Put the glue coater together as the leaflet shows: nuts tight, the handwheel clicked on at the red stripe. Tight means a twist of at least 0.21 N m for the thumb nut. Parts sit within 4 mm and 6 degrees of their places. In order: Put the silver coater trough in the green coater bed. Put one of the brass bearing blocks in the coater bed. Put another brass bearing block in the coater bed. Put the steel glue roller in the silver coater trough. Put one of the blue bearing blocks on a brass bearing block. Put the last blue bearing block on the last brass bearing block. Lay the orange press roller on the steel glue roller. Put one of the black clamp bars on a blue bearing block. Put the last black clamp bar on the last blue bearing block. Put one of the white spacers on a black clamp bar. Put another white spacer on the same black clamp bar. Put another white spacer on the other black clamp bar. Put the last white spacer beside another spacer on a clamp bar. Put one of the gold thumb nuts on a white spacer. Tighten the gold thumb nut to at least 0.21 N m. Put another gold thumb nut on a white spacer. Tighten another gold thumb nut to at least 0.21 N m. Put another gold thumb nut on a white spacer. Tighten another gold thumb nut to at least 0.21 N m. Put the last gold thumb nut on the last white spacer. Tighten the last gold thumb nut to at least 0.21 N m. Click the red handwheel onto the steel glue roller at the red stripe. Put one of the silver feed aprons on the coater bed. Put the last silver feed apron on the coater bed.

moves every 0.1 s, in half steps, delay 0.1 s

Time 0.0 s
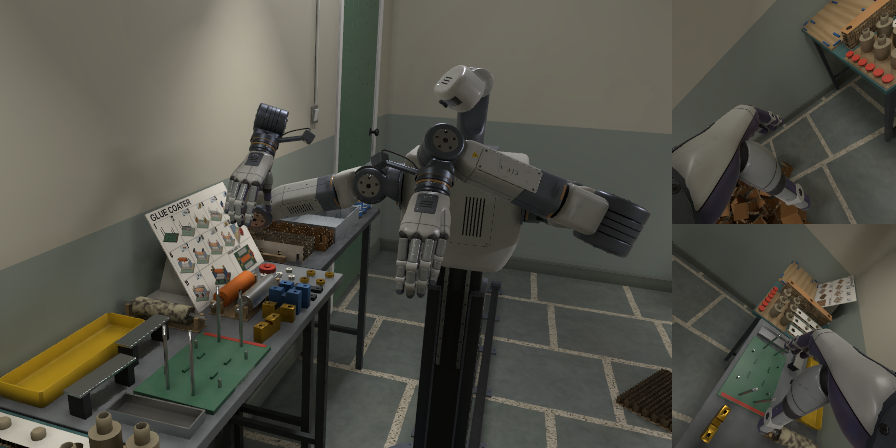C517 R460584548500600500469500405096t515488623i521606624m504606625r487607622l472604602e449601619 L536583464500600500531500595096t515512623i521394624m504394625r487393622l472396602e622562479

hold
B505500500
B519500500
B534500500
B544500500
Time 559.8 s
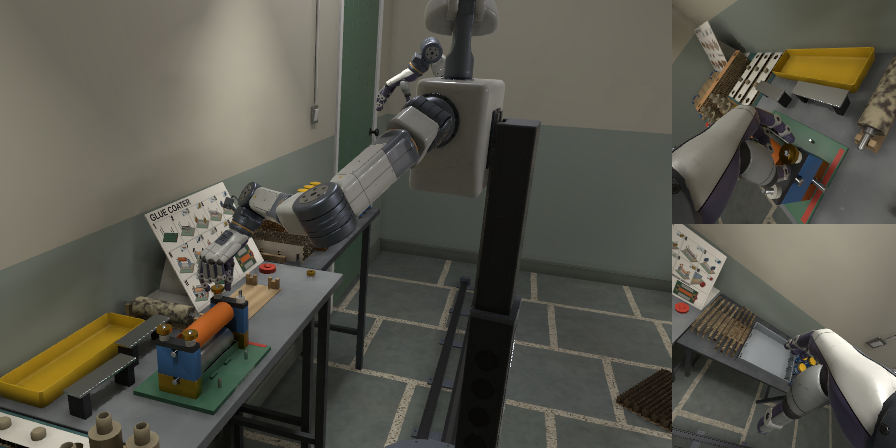C517 R551541730500600500408500540096t515488623i521606624m504606625r487607622l472604602e622557735 L436630549500600500574500567016t508474624i522430625m506456570r490458562l478460557e499568497

Lt505493499i496508499
Lt502486497i500515497
Lt502485497i502515497
Lt498486497i502515497
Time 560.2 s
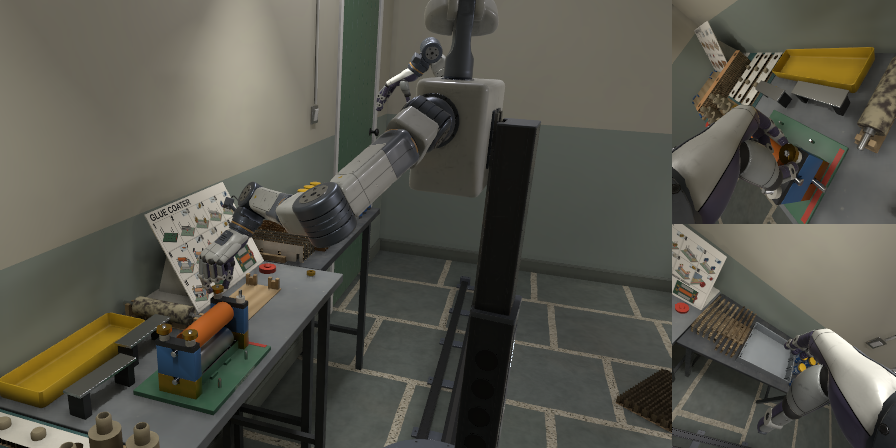C517 R551541730500600500408500540096t515488623i521606624m504606625r487607622l472604602e622557735 L436630549500600500574500567013t515472624i515433625m506456570r490458562l478460557e499568497

Li503514497
Lt497485497i504515496
Lt497484496i505515495
Lt497483496i505516495
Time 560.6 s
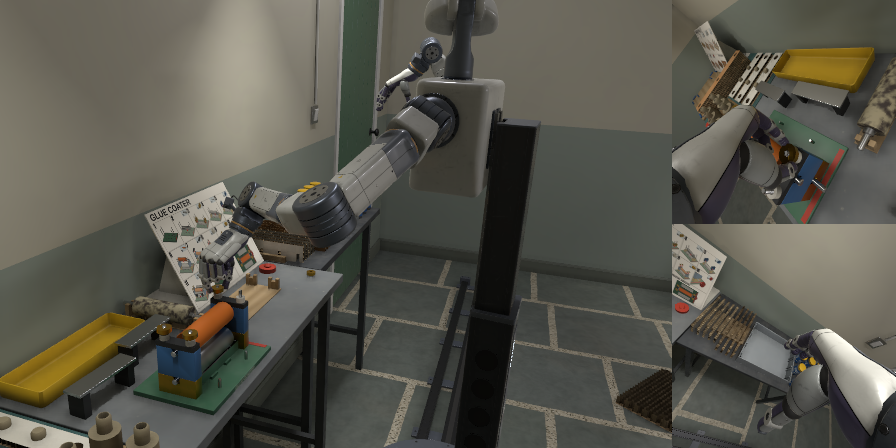C517 R551541730500600500408500540096t515488623i521606624m504606625r487607622l472604602e622557735 L436630550500600500574500567012t512471625i518433626m506456570r490458562l478460557e499568497

Lt498482497i504516496
Lt499482497i502516496
Lt501482498i499516496
Li497516495
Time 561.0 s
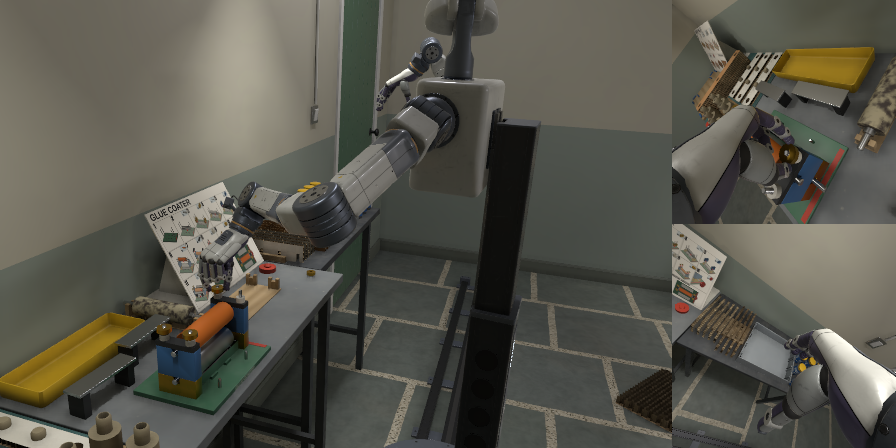C517 R551541730500600500408500540096t515488623i521606624m504606625r487607622l472604602e622557735 L436630550500600500574500567006t503467624i527437626m506456570r490458562l478460557e499568497

Lt497499500i503502500
Lt496502500i505499500
Lt498503500i503497500
Lt504506500i497494500
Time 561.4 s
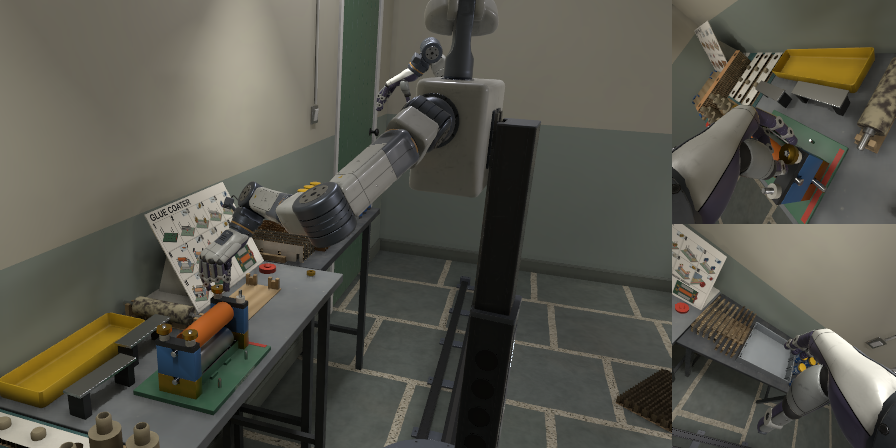C517 R551541730500600500408500540096t515488623i521606624m504606625r487607622l472604602e622557735 L436630550500600500574500567005t498467625i531438626m506456570r490458562l478460557e499568497

Lt511508500i490493500
Lt515507499i485494499
Lt512503499i488498499
Lt507496499i494504499
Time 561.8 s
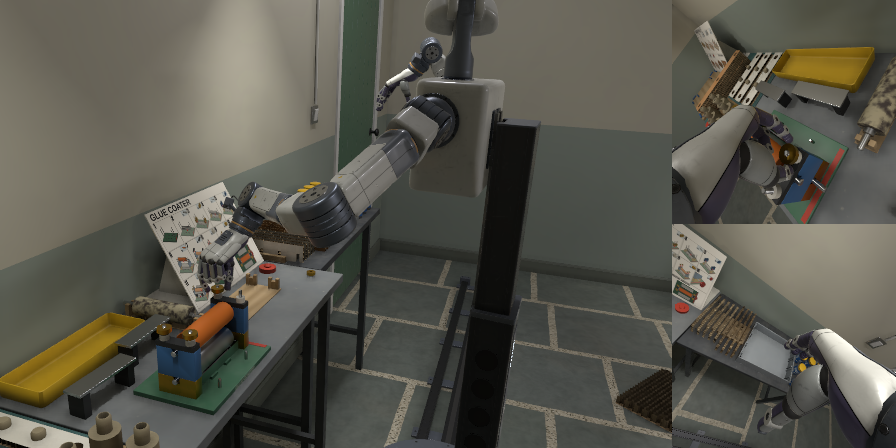C517 R551541730500600500408500540096t515488623i521606624m504606625r487607622l472604602e622557735 L436630550500600500574500567016t511474624i519430625m506456570r490458562l478460557e499568497

Lt503489498i499512498
Lt502485497i501515497
Lt499486497i502515497
Lt498486497
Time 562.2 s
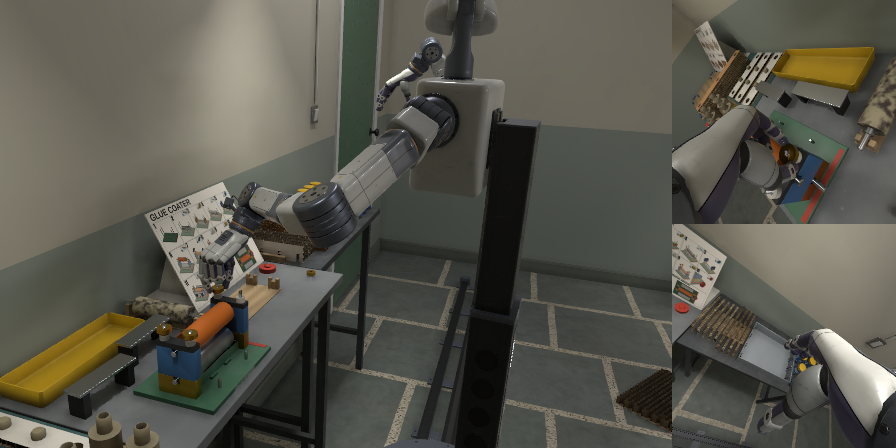C517 R551541730500600500408500540096t515488623i521606624m504606625r487607622l472604602e622557735 L436630549500600500574500567012t515472624i515433625m506456570r490458562l478460557e499568497

Lt497486496i503514496
Lt497485497i504515496
Lt497484497i505515496
Lt497483497i504516496
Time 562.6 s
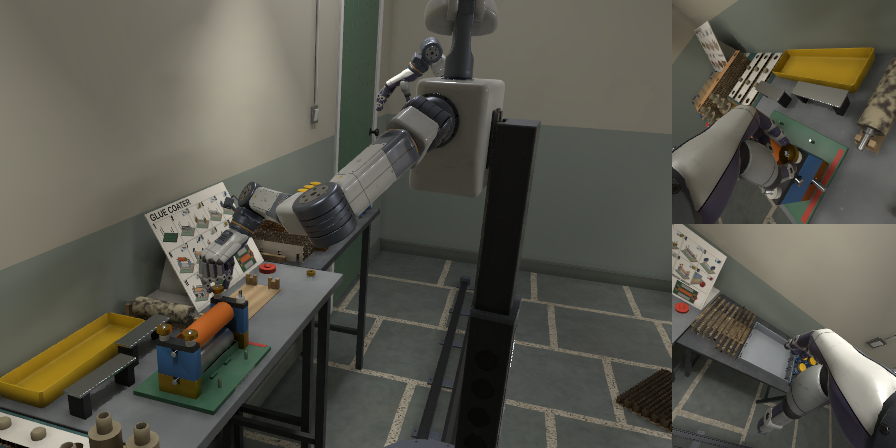C517 R551541730500600500408500540096t515488623i521606624m504606625r487607622l472604602e622557735 L436630550500600500574500567011t511471625i519434626m506456570r490458562l478460557e499568497

Lt499482497i503516496
Lt500482497i501517496
Lt502482497
Lt497497499i503503499
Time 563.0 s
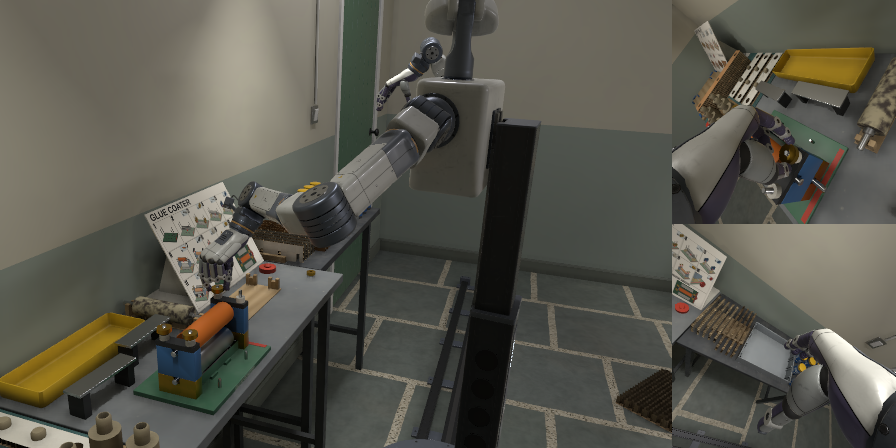C517 R551541730500600500408500540096t515488623i521606624m504606625r487607622l472604602e622557735 L436629550500600500574500567005t502467625i527438626m506456570r490458562l478460557e499568497

Lt496501500i504500499
Lt496502500i503498499
L500502500t501504500i499496500
Lt508507500i492493500
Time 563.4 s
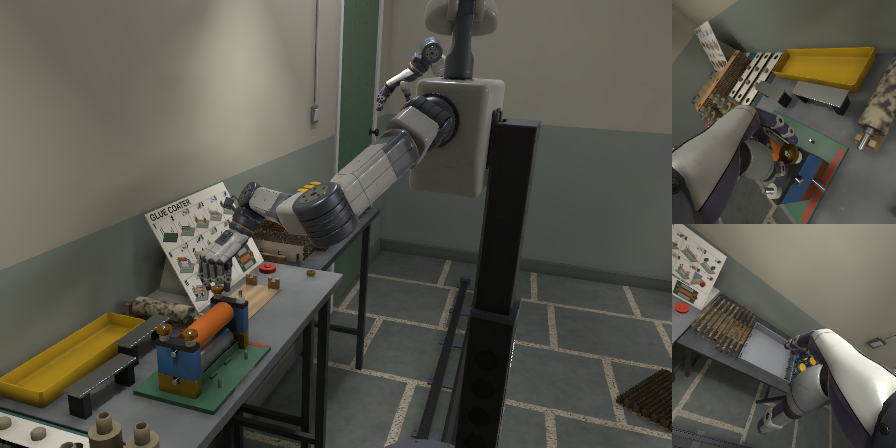C517 R551541730500600500408500540096t515488623i521606624m504606625r487607622l472604602e622557734 L436630549500600500574500567006t498468624i531437625m506456570r490458562l478460557e499568497

Lt514508500i487493500
Lt514506500i486495500
Lt510499499i492501499
Lt504491498i497509498
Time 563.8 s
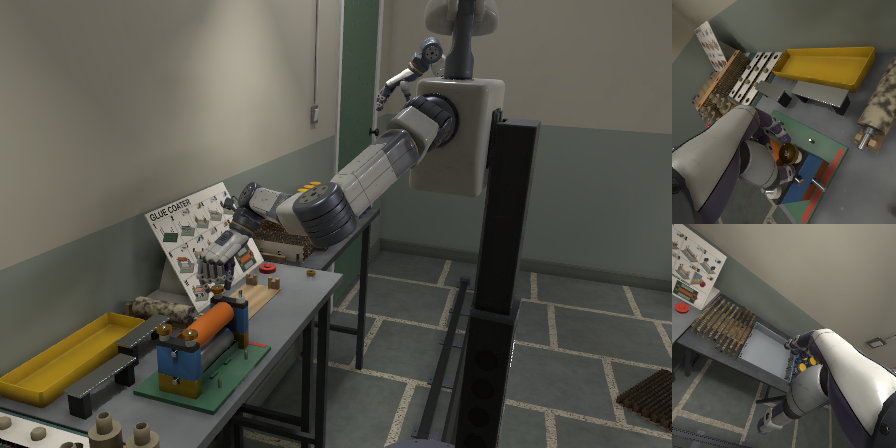C517 R551541730500600500408500540096t515488623i521606624m504606625r487607622l472604602e622557735 L436630549500600500574500567017t513475625i517429625m506456570r490458562l478460557e499568497

Lt502485497i501515497
Lt498486497i502515497
hold
Lt498486497
Li503514497
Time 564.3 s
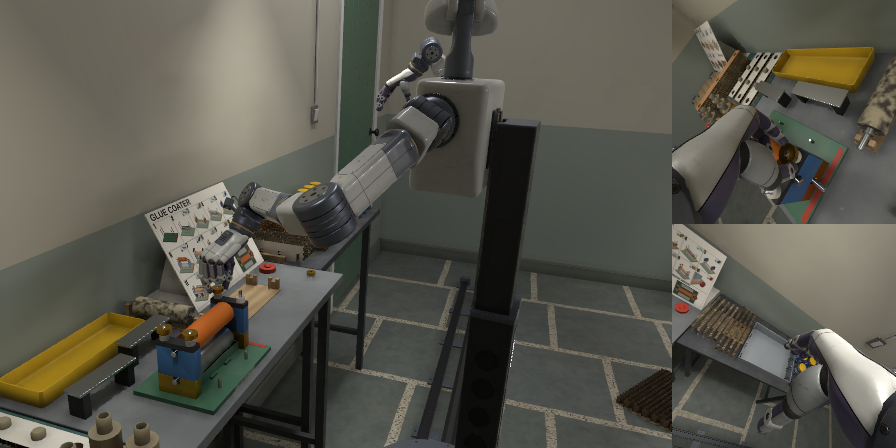C517 R551541730500600500408500540096t515488623i521606624m504606625r487607622l472604602e622557735 L436630550500600500574500567012t513471624i516433625m506456570r490458562l478460557e499568497

hold
Lt498485496i503515496
Li503515496
hold
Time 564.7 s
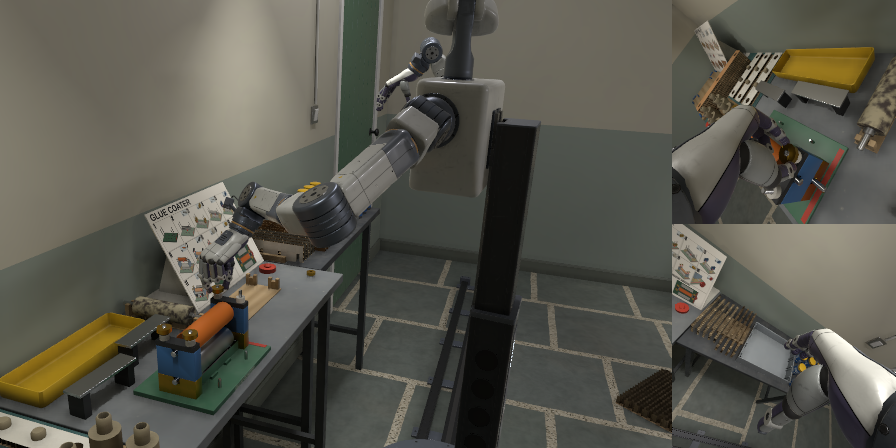C517 R551541730500600500408500540096t515488623i521606624m504606625r487607622l472604602e622557735 L436630550500600500574500567011t511471624i519433626m506456570r490458562l478460557e499568497

Lt500485497
Lt498499500i501501499
Lt498502500i502498500
Lt498503500i503497500
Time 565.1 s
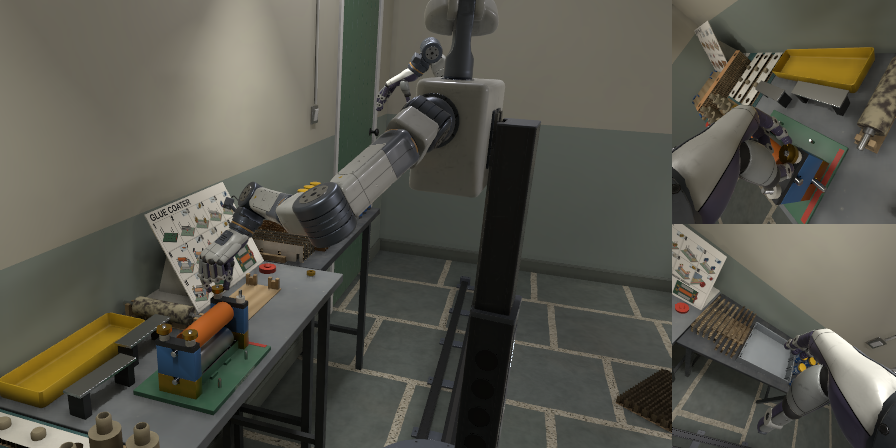C517 R551541730500600500408500540096t515488623i521606624m504606625r487607622l472604602e622557735 L436630550500600500574500567011t507471625i522433626m506456570r490458562l478460557e499568497

Lt500503500i501497500
Lt503503500i497497500
Lt506503500i493498500
Lt507502500i492499500
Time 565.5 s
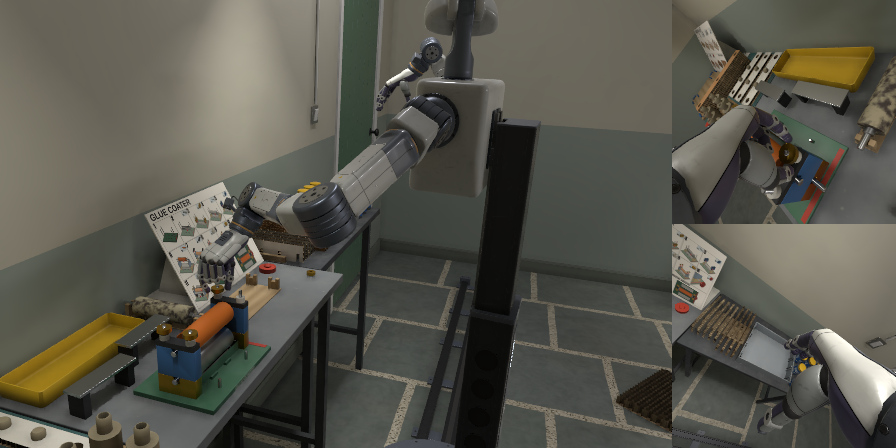C517 R551541730500600500408500540096t515488623i521606624m504606625r487607622l472604602e622557735 L436630549500600500574500567017t508475624i521430626m506456570r490458562l478460557e499568497

Lt506499500i495502500
Lt503493499i498507499
Lt502486497i501514497
Lt501484497i501516497
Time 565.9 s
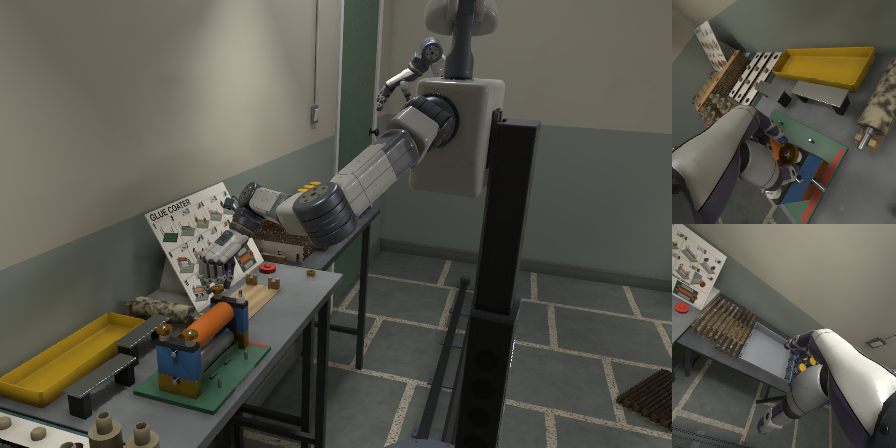C517 R551541730500600500408500540096t515488623i521606624m504606625r487607622l472604602e622557735 L436630549500600500574500567014t515473624i515432625m506456570r490458562l478460557e499568497

Lt498486497i502515497
hold
Li503514496
hold
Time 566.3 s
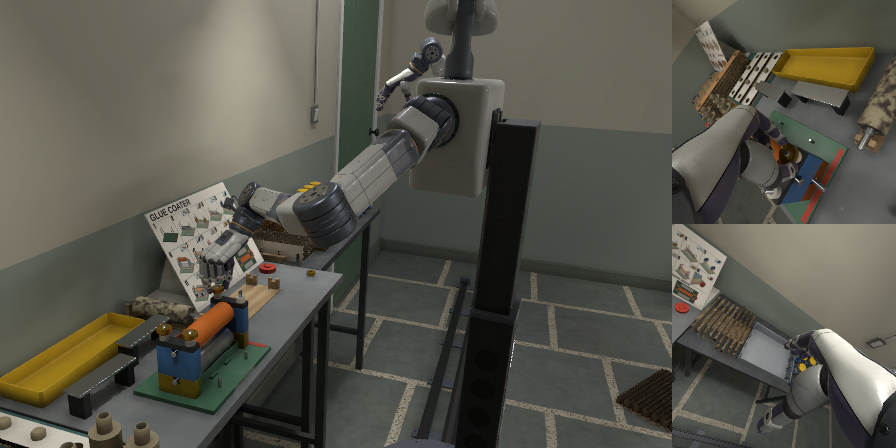C517 R551541730500600500408500540096t515488623i521606624m504606625r487607622l472604602e622557735 L436630550500600500574500567012t513471624i515433626m506456570r490458562l478460557e499568497

hold
Lt500486496
Li502514496
hold
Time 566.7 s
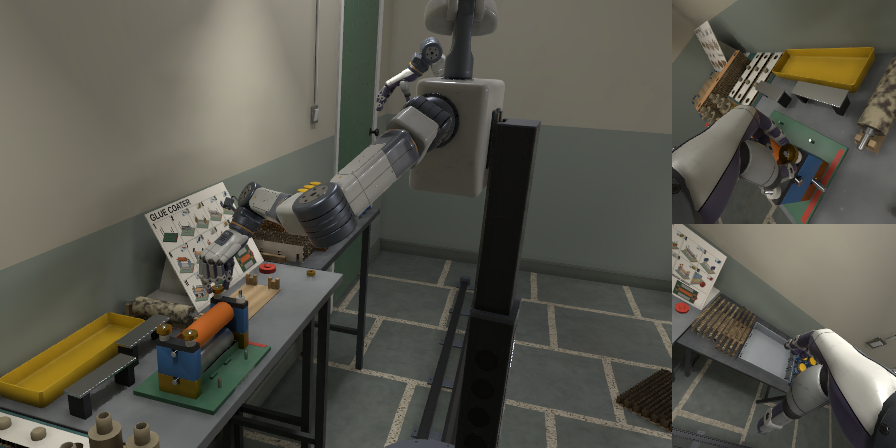C517 R551541730500600500408500540096t515488623i521606624m504606625r487607622l472604602e622557735 L436630550500600500574500567012t512471624i516434626m506456570r490458562l478460557e499568497

hold
Lt503489498i501510497
Lt502498499i500502499
Lt501504500i500496500
Lt501504500i500496500
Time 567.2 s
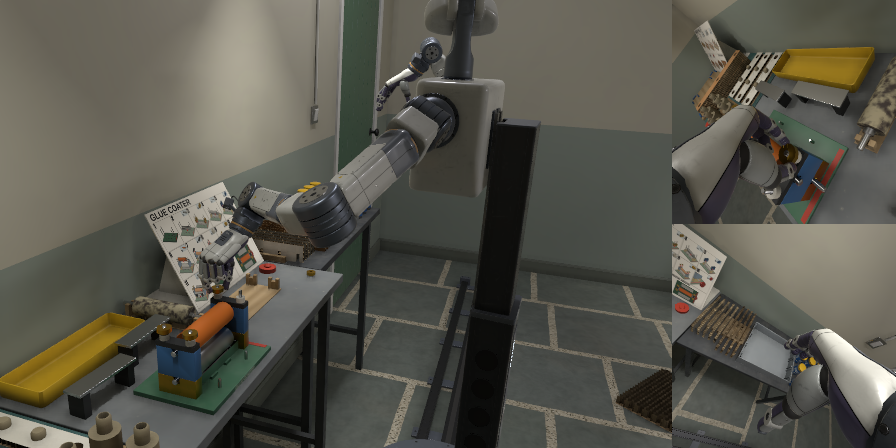C517 R551541730500600500408500540096t515488623i521606624m504606625r487607622l472604602e622557735 L436630550500600500574500567013t512472624i517433626m506456570r490458562l478460557e499568497

Li499497500
Lt502502500
Lt502501500i498500500
Lt499500500i501500500
Lt500501500i500501500m500500502r500501501
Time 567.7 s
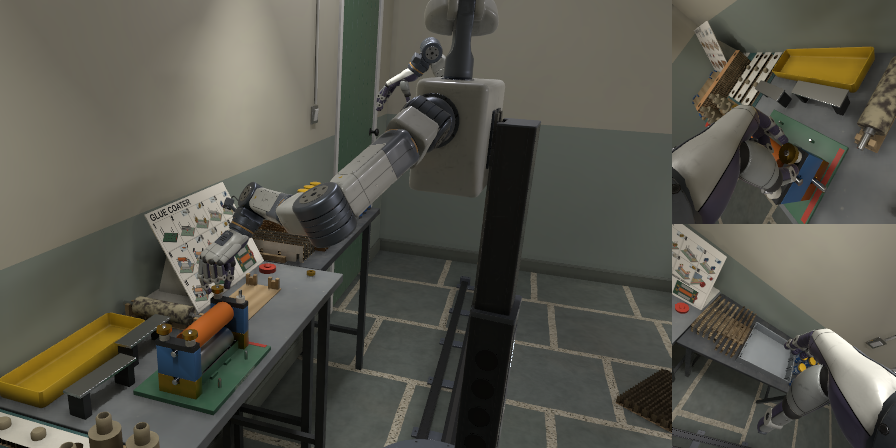C517 R551541730500600500408500540096t515488623i521606624m504606625r487607622l472604602e622557735 L436630549500600500574500567018t513476624i517429626m506456570r490458562l478460557e499568497

Lt501501500i499501500m500501504r500500502l500501503
Lm500501504
Lt501501500i499499500r499500501
Lt500506501i501492501m499500509
Lt500518502i503480502m499494527r500501501
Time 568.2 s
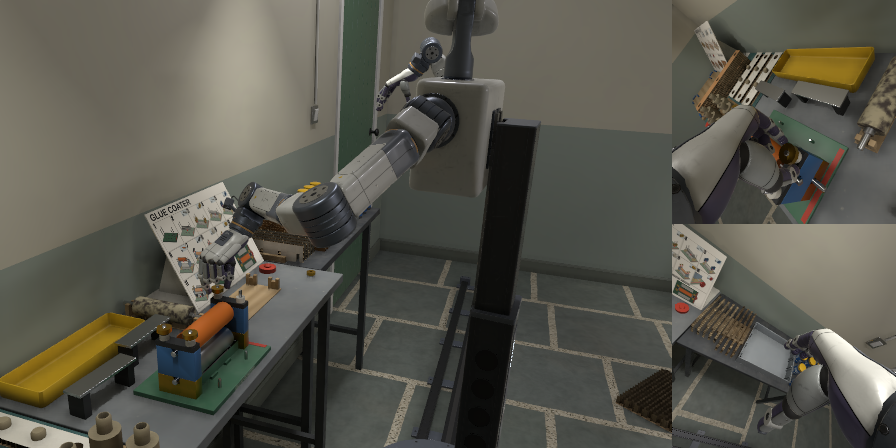C517 R551541730500600500408500540096t515488623i521606624m504606625r487607622l472604602e622557735 L436630549500600500574500567021t515478625i515427626m506457576r490458564l478461559e499568497

Lt501525501i503474500m498468546
Lt501525498i505477497m501446540r500501501
Lt500518497i502489498m504447522r500501501
Lt500511497i504492498m500459508
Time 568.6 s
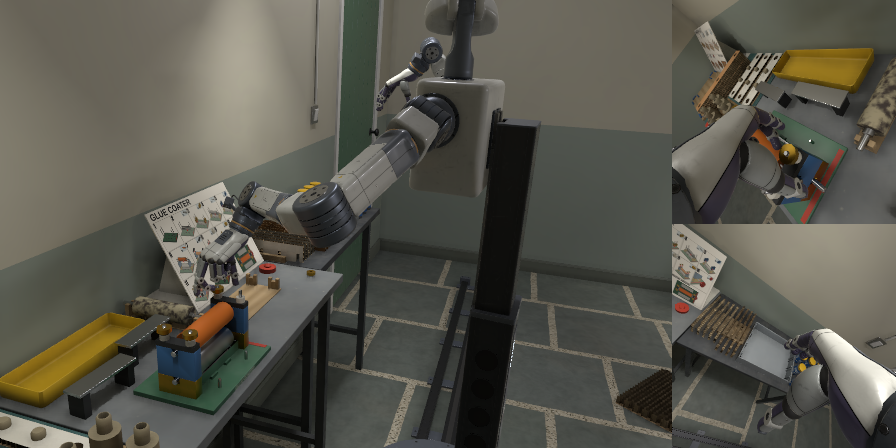C517 R551541731500600500408500540096t515488623i521606624m504606625r487607622l472604602e622557735 L436629550500600500574500567087t515507625i521398625m506411626r490460565l478461559e499568497

Lm500482500r500500501
Lm499494499
hold
hold
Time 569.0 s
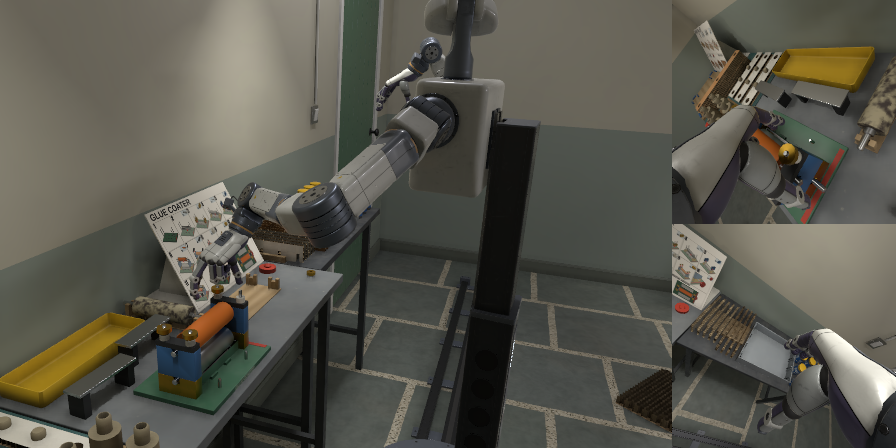C517 R551541730500600500408500540096t515488623i521606624m504606625r487607622l472604602e622557734 L436630549500600500574500567096t515512623i523395625m506394625r490460566l478461560e499568497

hold
L499502499t500486502i500509501m500509501
L497506497t500483502i500512501m500513501
Lt500485501i500512500m500512500
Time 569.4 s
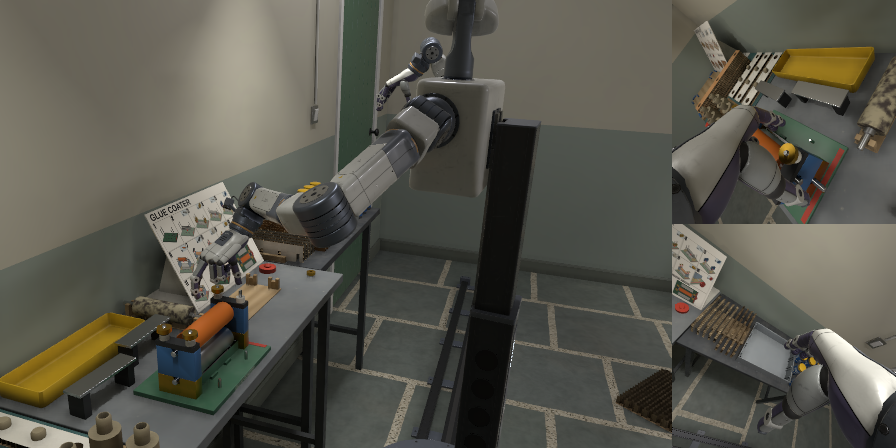C517 R551541730500600500408500540096t515488623i521606624m504606625r487607622l472604602e622557735 L436630549500600500574500567083t515501625i523404626m506402626r490460566l478461560e499568497

Lt500489500i500510500m500511500
Lt500489500i500511500m500511500
Lt500486500i500511500m500512500
Lt500489500i501510500m500512500
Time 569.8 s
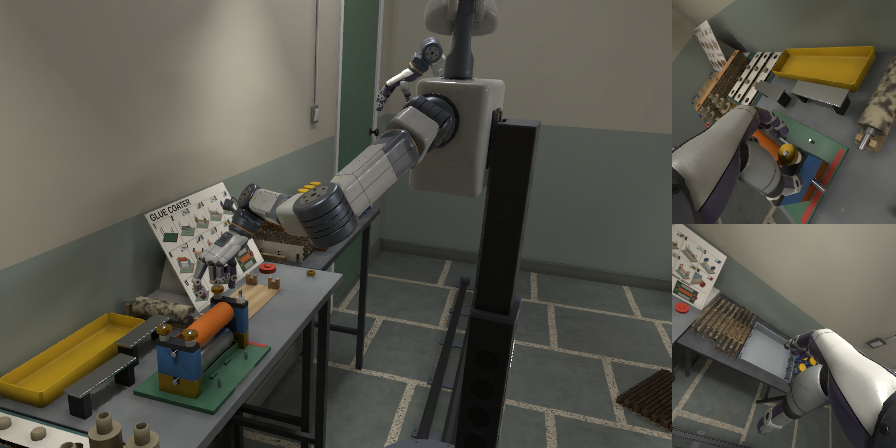C517 R551541730500600500408500540096t515488623i521606624m504606625r487607622l472604602e622557735 L436631549500600500574500567054t515486625i523418626m506416626r490460566l478461560e499568497

Lt500491500i501511500m500512500
Lt500491500i500512500m500513500
Lt500490500i500513500m500513500
Lt500489500i500512500m500513500
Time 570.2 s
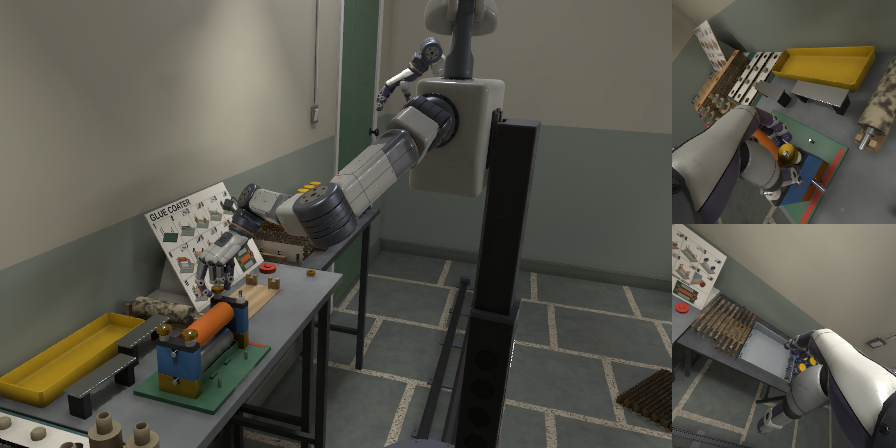C517 R551541730500600500408500540096t515488623i521606624m504606625r487607622l472604602e622557735 L436631549500600500574500567027t515474625i524432626m506432626r490460566l478461560e499568497

Lt500500499i500507499m500506499
Lt500493498
Lt502480493i498510496m499508495r500500498l501500498
L501500501500502500500t503468489i497514495m499513494r500500497
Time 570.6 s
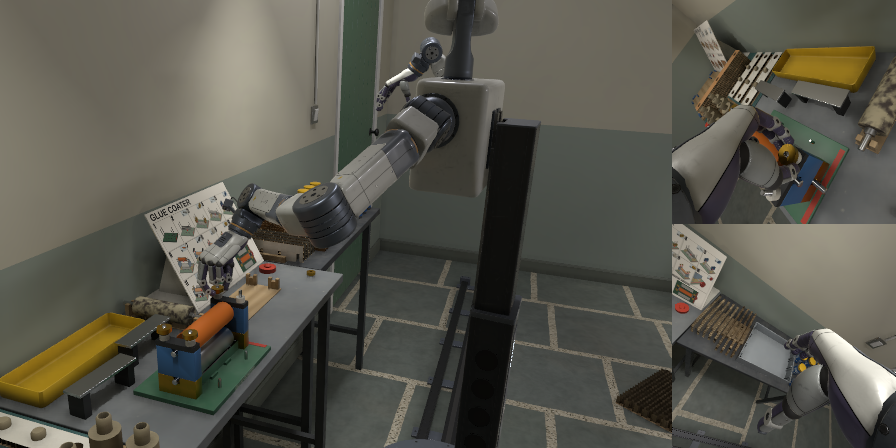C517 R551541730500600500408500540096t515488623i521606624m504606625r487607622l472604602e622557734 L436631549500600500574499567022t515473624i524436626m506436625r490460566l479461559e499568497

L501498501500512500500t504465486i497517494m499515493l501500497
L500498500500522500500m500515493r500500497
L500498500501526501500i497518493r500500497l501500498
L500498500501526501500l500500498
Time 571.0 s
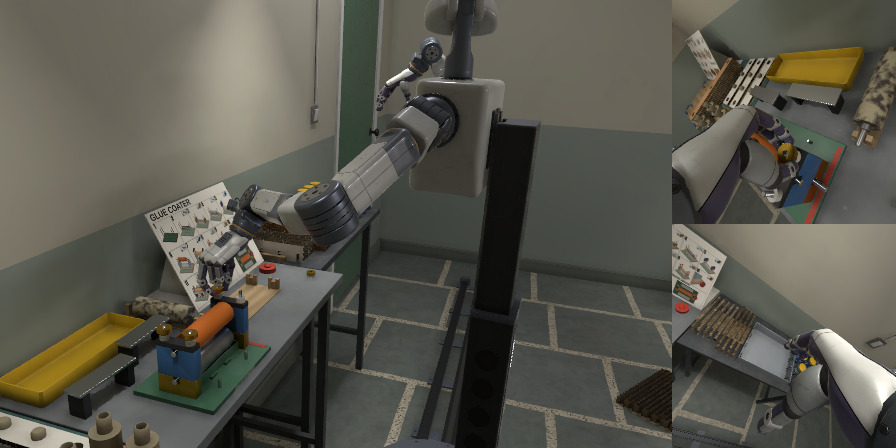C517 R551541730500600500408500540096t515488623i521606624m504606625r487607622l472604602e622557735 L436631549500600500582500557020t515471624i525436626m506437625r490460562l479461556e500566494

L500500500500528500500r500500497l500500498
L500498500500528500500
L500498500500528500500t503468487i497517494r500499497l500499498
L499498499500528500500
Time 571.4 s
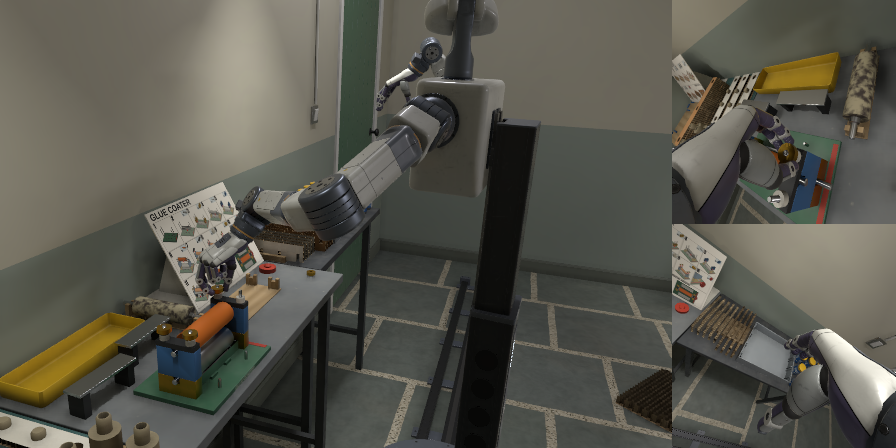C517 R551541730500600500408500540096t515488623i521606624m504606625r487607622l472604602e622557735 L436631549500600500592500539019t516471624i525436625m506437625r490460559l479460554e502561490

L497498500500526500500
L499498501500526500500t503470488i496516494m499514494r500499498l500499498
L499498501501528501500
L499498501501528501500r500499499
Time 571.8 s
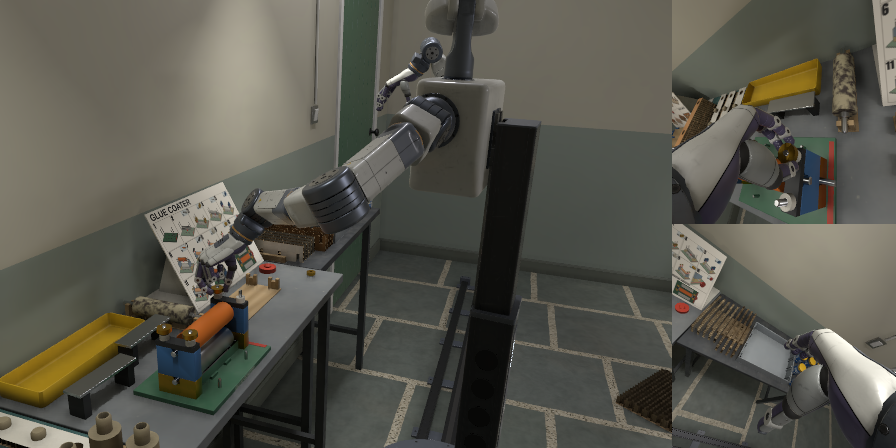C517 R551541730500600500408500540096t515488623i521606624m504606625r487607622l472604602e622557735 L436631549500600500598500520019t516471624i525437625m506437625r490459556l478459551e504557487

L497498500500524500500m500513494r499498499
L497498500500520500500
L499498501500518500500
L499498501501518501500
